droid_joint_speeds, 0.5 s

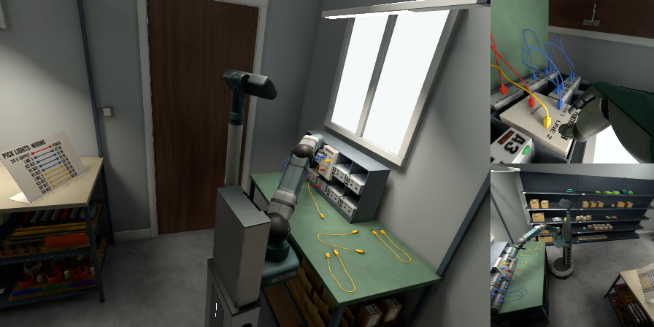R joints -39 45 57 17 -70, 713 490 326, 83 -6 -56, 5 100 -4, 15, tips 15 26 125, 15 68 125, 6 43 74. Torso joints 637. Base. Camera -460 -672 918, 43 80 -41, 90 -43 10

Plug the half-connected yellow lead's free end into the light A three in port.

[0.00, -0.59, 0.72, -0.13, 0.00, 0.78, 0.000, 0.000, 0.000, 0.000, 0.000, 0.000, 0.000, 0.000, 0.000, 0.000, 0.000, 0.000, 0.000]
